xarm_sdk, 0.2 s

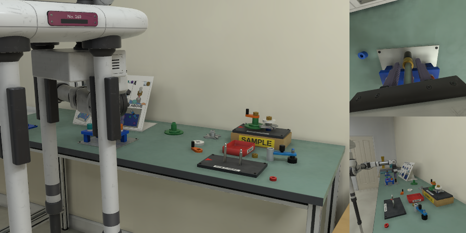R 612 403 79, 0 0 -100, 37 -93 0, 41. Base. Camera -543 -990 500, 73 65 -21, 67 -75 1
arm.set_servo_cartesian([612.0, 403.4, 78.5, 179.8, 0.0, 21.9])
arm.set_gripper_position(314)
base.move(0.0, 0.0, 0.0)

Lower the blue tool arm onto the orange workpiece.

arm.set_servo_cartesian([611.5, 403.5, 80.0, 179.8, 0.0, 21.8])
base.move(0.1, 0.1, 0.0)
